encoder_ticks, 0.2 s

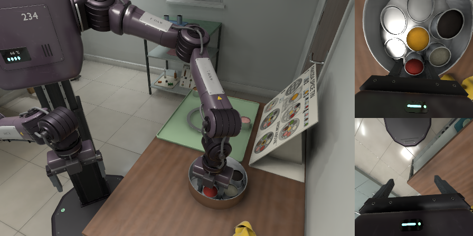R joints 6 -4 -41 106 2 -114 40, 374 36 132, 0 0 -100, 0 100 0, 110. L joints 65 52 -86 66 -69 -7 50, 514 393 36, -1 0 -100, 79 62 0, 56. Torso joints 829. Base. Camera 883 113 689, -72 33 -61, 42 91 -1
2119,1998,1577,3257,2071,753,2500,110,2787,2640,1064,2799,1264,1966,2622,56,829,0,0,2048

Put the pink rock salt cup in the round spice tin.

2119,1999,1577,3258,2071,754,2500,110,2809,2662,1078,2834,1229,1962,2636,56,830,0,0,2048
